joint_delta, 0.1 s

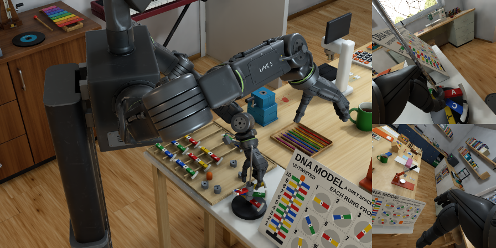R joints -7 126 25 120 102 -57 48, 461 -275 607, 0 0 -100, 100 0 0, 81, tips 13 -10 103, 18 89 104, 3 89 105, -11 90 102, -24 88 86. L joints 38 37 -77 83 84 -34 -23, 423 69 110, -25 -18 -95, -56 83 -1, 25, tips 13 -14 105, 13 -66 106, 5 -37 57, -8 -34 51, -18 -34 46. Torso joints 901. Base. Camera 28 -1148 1266, 12 80 -58, 98 -18 -4

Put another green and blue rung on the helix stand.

R500500500500500500501500 L506556512560475501561501t500501500i500499500m500500504r500500502l501501503 B500500500
